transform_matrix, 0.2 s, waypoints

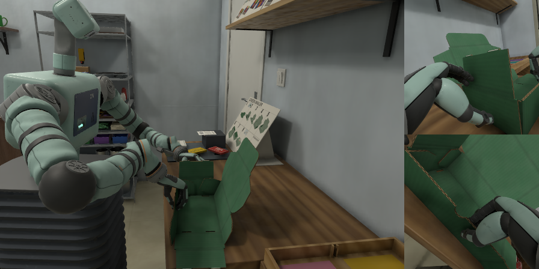R 416 -151 845, 2 1 -100, 99 14 3, 0, tips 13 31 104, 17 41 104, 3 41 104. L 461 22 871, 15 -77 -62, -83 24 -50, 67, tips 13 1 104, 18 -79 105, 4 -79 105. Camera 490 -896 1276, 0 96 -27, 100 1 2
right matrix: -0.143 0.989 0.024 0.416 0.990 0.143 0.006 -0.151 0.003 0.025 -1.000 0.845; gripper: 0.000; thumb: 0.013 0.031 0.104; index: 0.017 0.041 0.104; middle: 0.003 0.041 0.104
left matrix: -0.531 -0.834 0.152 0.461 -0.594 0.238 -0.768 0.022 0.604 -0.498 -0.622 0.871; gripper: 0.067; thumb: 0.013 0.001 0.104; index: 0.018 -0.079 0.105; middle: 0.004 -0.079 0.105

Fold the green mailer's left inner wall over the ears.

right matrix: -0.144 0.989 0.019 0.415 0.990 0.144 0.007 -0.150 0.004 0.020 -1.000 0.840; thumb: 0.017 0.057 0.091; index: 0.016 0.025 0.096; middle: 0.004 0.034 0.101
left matrix: -0.601 -0.781 0.167 0.461 -0.585 0.287 -0.759 0.022 0.545 -0.554 -0.630 0.874; index: 0.019 -0.079 0.105
